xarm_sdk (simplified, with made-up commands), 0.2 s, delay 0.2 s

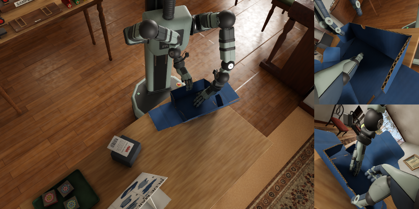R 375 21 879, 17 4 -98, 95 26 18, 61, tips 13 2 105, 17 76 106, 3 76 106, -11 77 102. L 452 135 796, -2 27 -96, -9 96 27, 25, tips 47 -87 62, 22 -121 81, 3 -130 85, -14 -122 82. Base. Camera 1161 -399 2017, -52 16 -84, 28 96 1
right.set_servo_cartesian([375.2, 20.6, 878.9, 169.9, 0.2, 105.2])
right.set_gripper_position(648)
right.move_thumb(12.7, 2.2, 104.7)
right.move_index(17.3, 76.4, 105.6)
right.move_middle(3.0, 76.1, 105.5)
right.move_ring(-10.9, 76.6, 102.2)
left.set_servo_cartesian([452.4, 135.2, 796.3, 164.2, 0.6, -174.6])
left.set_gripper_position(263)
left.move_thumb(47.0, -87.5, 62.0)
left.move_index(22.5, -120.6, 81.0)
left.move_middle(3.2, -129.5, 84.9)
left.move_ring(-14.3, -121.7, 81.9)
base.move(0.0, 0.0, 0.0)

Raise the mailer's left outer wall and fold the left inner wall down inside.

right.set_servo_cartesian([374.7, 20.3, 835.4, 168.1, -0.1, 101.4])
right.set_gripper_position(654)
right.move_thumb(12.7, 1.7, 104.7)
right.move_middle(3.2, 76.3, 105.6)
right.move_ring(-10.9, 77.5, 102.2)
left.set_servo_cartesian([451.8, 138.7, 791.1, 162.1, 0.2, -174.4])
left.set_gripper_position(100)
left.move_thumb(46.8, -87.2, 61.7)
left.move_index(22.4, -120.6, 81.0)
left.move_middle(3.9, -117.8, 95.8)
base.move(0.1, 0.1, 0.0)
